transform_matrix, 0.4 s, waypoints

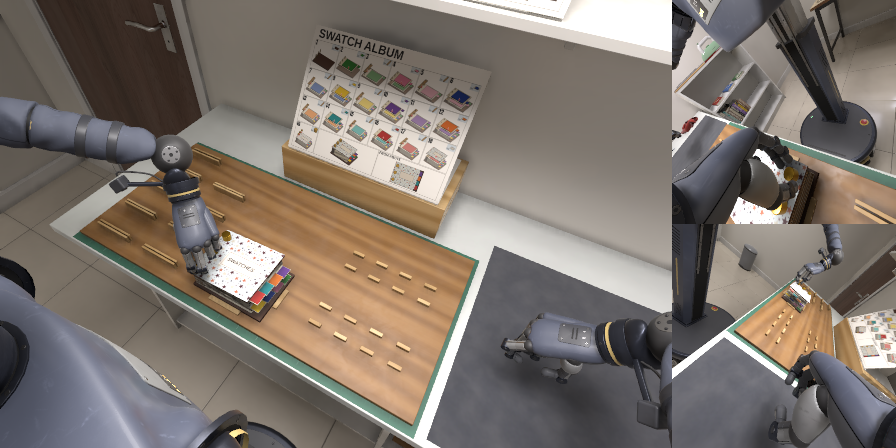R 466 -434 116, 0 0 -100, 0 100 0, 17, tips 17 24 107, 17 69 107, 6 43 74, -10 40 66, -21 39 60. L 362 211 93, 0 1 -100, 62 78 1, 23, tips 15 -28 125, 24 -66 126, 7 -66 125, -10 -41 65, -22 -39 59. Base. Camera 92 -241 748, 58 29 -76, 48 -87 3
right matrix: -1.000 -0.002 -0.001 0.466 -0.002 1.000 0.003 -0.434 0.001 0.003 -1.000 0.116; gripper: 0.017; thumb: 0.017 0.024 0.107; index: 0.017 0.069 0.107; middle: 0.006 0.043 0.074; ring: -0.010 0.040 0.066; little: -0.021 0.039 0.060
left matrix: -0.782 0.623 0.001 0.362 0.623 0.782 0.006 0.211 0.003 0.005 -1.000 0.093; gripper: 0.023; thumb: 0.015 -0.028 0.125; index: 0.024 -0.066 0.126; middle: 0.007 -0.066 0.125; ring: -0.010 -0.041 0.065; little: -0.022 -0.039 0.059
base: 0.000 0.000 0.000

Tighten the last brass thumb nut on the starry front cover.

right matrix: -1.000 -0.002 -0.001 0.465 -0.002 1.000 0.003 -0.434 0.001 0.003 -1.000 0.115; thumb: 0.017 0.023 0.107; ring: -0.010 0.040 0.065; little: -0.021 0.039 0.059
left matrix: -0.995 -0.102 0.000 0.362 -0.102 0.995 0.006 0.212 -0.001 0.006 -1.000 0.092; thumb: 0.015 -0.028 0.124; ring: -0.010 -0.040 0.065; little: -0.021 -0.039 0.059
